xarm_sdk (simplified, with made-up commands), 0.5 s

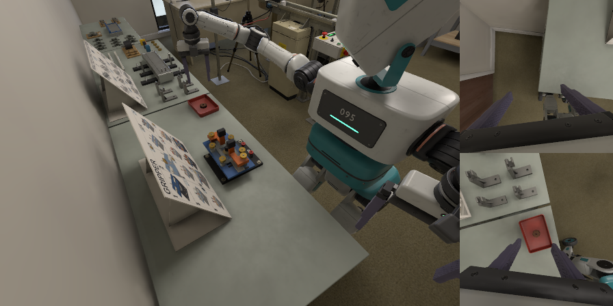R 339 -622 158, 0 0 -100, -91 42 0, 80. L 346 293 207, 0 0 -100, 23 -97 0, 128. Base. Camera 684 266 651, -32 -60 -73, -85 52 -5
right.set_servo_cartesian([338.8, -621.5, 157.9, 179.9, -0.1, -114.8])
right.set_gripper_position(531)
left.set_servo_cartesian([345.9, 293.0, 207.1, -180.0, -0.1, 13.2])
left.set_gripper_position(850)
base.move(0.0, 0.0, 0.0)

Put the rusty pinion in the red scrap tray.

finish()
